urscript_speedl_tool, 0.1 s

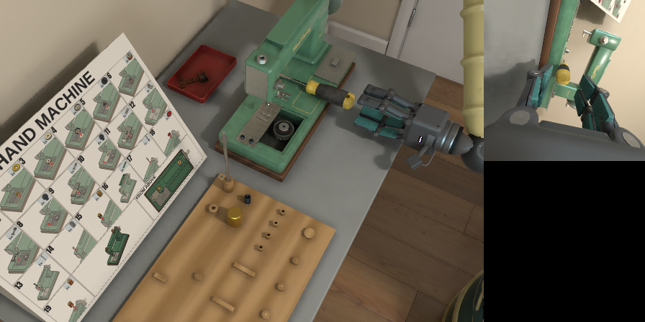R 247 767 663, -85 7 52, -6 -100 3, 52. Base. Camera 840, -1 82 57, 100 1 0

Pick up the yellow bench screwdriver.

speedl(in_tool([0.000, 0.000, 0.000, 0.00, 0.00, 0.00]), a=5)
rq_move(137)
set_base([0.000, 0.000, 0.00])
